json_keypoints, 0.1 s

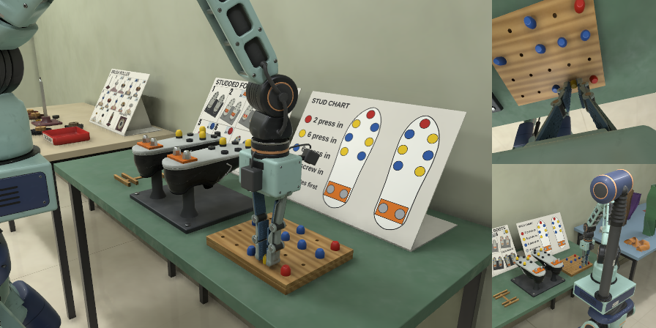R 400 -268 33, -1 1 -100, 4 -100 -1, 16. Base. Camera -37 -772 404, 58 76 -30, 79 -61 0
{"arm": {"points": [401.2, -268.3, 153.4, 399.7, -249.5, 33.5, 401.3, -285.6, 33.3]}, "base": [0.0, 0.0, 0.000]}

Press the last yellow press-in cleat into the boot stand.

{"arm": {"points": [402.3, -266.6, 177.7, 401.3, -255.9, 57.8, 402.1, -275.9, 57.6]}, "base": [0.0, -0.1, 0.000]}
